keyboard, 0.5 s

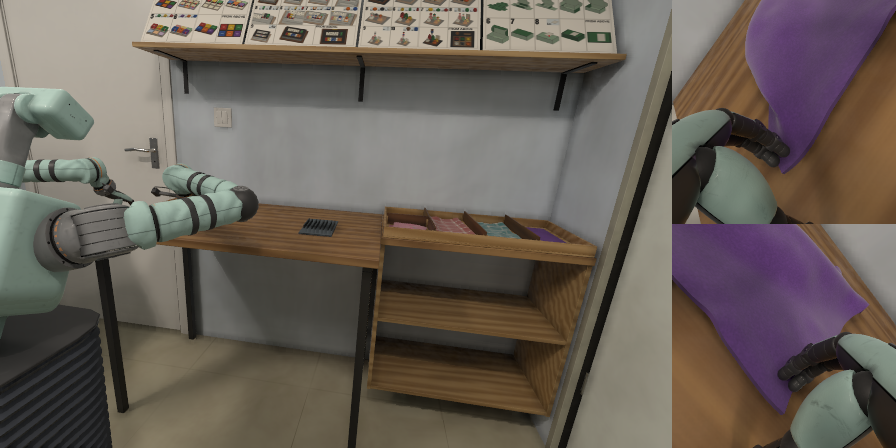R -483 341 1106, 0 100 -5, 6 5 100, 62, tips 13 2 104, 18 77 105, 4 76 105. L -732 341 1135, -2 100 -5, -35 -5 -94, 62, tips 12 -2 104, 18 -76 105, 4 -77 105. Base. Camera 1158, 2 27 96, 100 -6 0

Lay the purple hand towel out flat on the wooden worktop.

R> a1 x1 middle -1 1 1 L> a1 x1 middle -1 1 0 B -78 71 0.1
